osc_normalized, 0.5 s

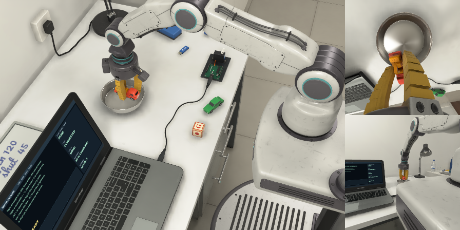R 613 -51 79, 1 0 -100, -11 -99 0, 37. Camera 134 768 1072, 24 -60 -77, -94 -34 -3

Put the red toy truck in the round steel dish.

[0.141, -0.128, -0.009, -0.003, 0.005, -0.004, 0.57]
